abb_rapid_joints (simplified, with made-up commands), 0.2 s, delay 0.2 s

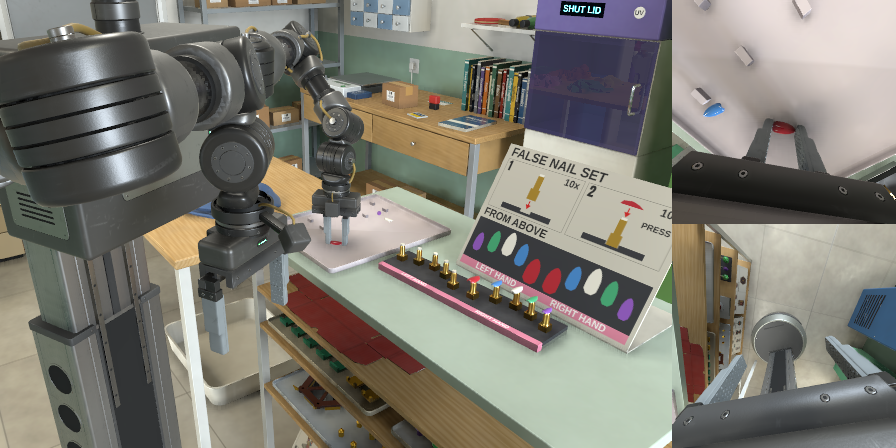R joints 103 20 -90 138 -84 12 -152, 362 -135 1097, 0 0 -100, 0 -100 0, 110. L joints 85 113 -135 127 -46 -25 16, 103 536 866, 0 0 -100, 97 24 0, 31. Torso joints 829. Base. Camera 754 -617 1489, -45 80 -40, 87 49 -1
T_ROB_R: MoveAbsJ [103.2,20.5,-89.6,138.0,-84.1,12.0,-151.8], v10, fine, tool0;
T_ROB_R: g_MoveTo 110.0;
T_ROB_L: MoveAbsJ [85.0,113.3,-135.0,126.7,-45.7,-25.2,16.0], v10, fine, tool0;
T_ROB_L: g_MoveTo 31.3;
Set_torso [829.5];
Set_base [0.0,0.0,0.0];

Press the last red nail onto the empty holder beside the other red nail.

T_ROB_R: MoveAbsJ [103.4,20.6,-89.4,138.1,-84.0,12.3,-151.8], v10, fine, tool0;
T_ROB_L: MoveAbsJ [82.9,115.1,-128.5,129.6,-50.6,-24.2,18.7], v150, fine, tool0;
T_ROB_L: g_MoveTo 25.8;
Set_torso [827.6];
Set_base [0.2,0.0,0.0];
